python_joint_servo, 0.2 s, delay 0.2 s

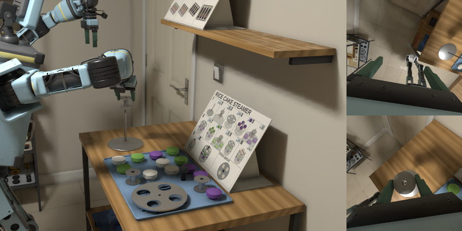R joints 125 44 -106 112 -86 52 16, 498 -105 223, 32 43 -84, 80 -60 0, 55. L joints 134 45 -88 81 -72 115 -139, 481 309 403, 0 0 -100, 0 -100 0, 110. Torso joints 485. Base. Camera -163 -1718 725, 46 83 -32, 88 -48 2
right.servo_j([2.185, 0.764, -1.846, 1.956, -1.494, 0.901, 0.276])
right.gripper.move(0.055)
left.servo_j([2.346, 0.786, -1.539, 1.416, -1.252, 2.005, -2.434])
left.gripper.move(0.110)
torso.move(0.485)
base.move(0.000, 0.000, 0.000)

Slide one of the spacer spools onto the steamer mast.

right.servo_j([2.159, 0.764, -1.860, 1.974, -1.542, 0.876, 0.305])
right.gripper.move(0.050)
